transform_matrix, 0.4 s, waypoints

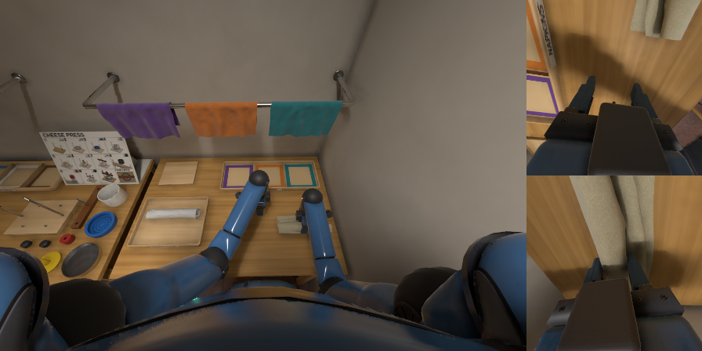R 406 -203 29, -14 1 -99, 99 -3 -14, 45. L 489 2 85, 0 0 -100, -100 3 0, 66. Base. Camera 104 -2 857, 59 -2 -80, -3 -100 0
right matrix: 0.026 0.990 -0.141 0.406 1.000 -0.026 0.008 -0.203 0.004 -0.141 -0.990 0.029; gripper: 0.045
left matrix: -0.028 -1.000 -0.002 0.489 -1.000 0.028 0.000 0.002 0.000 0.002 -1.000 0.085; gripper: 0.066
base: 0.000 0.000 0.000

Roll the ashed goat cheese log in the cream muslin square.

right matrix: 0.027 0.984 -0.174 0.400 1.000 -0.025 0.009 -0.203 0.004 -0.175 -0.985 0.030; gripper: 0.039
